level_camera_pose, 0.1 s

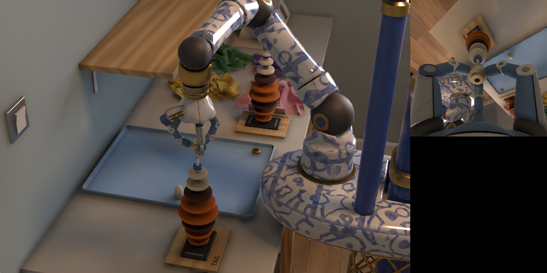R -27 866 1314, 0 100 0, -20 0 98, 29, tips 0 -25 132, 18 10 130, -19 11 130. Base. Camera 1184, 0 54 84, 100 1 0
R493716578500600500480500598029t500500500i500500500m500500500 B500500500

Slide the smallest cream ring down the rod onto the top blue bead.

R493718578500600500480500598015t500506497i493496496m508495496
